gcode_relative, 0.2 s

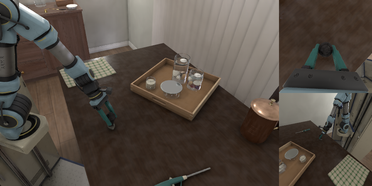R 354 -465 55, -4 -46 -89, -100 8 0, 42. Camera -185 -787 739, 72 25 -65, 32 -95 0

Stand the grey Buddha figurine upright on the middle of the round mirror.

G91 G1 X1.9 Y-2.5 Z20.9 A0.0 B0.0 C0.0 S32.2
